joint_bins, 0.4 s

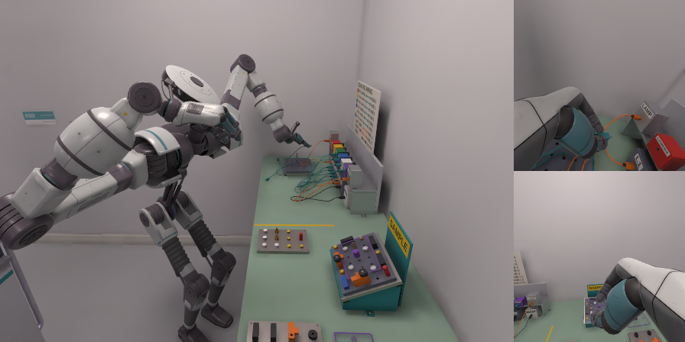R joints 113 80 -34 133 105 -66 61, 495 -205 524, 11 62 -78, 96 15 26, 9, tips 21 37 153, 23 79 155, 9 54 92. L joints 60 134 -79 139 26 -72 -154, 245 793 169, 53 58 -62, 73 -68 -1, 0, tips 22 -44 153, 24 -72 155, 9 -56 79. Torso joints 391. Base. Camera 1070 -854 786, -55 74 -40, 81 58 -4

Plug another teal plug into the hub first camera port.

128 129 128 128 129 128 128 20 128 128 128 128 128 128 128 128 128 109 97 130 105 90 143 137 1 128 128 128 128 128 128 128 128 128 128 128 128 128
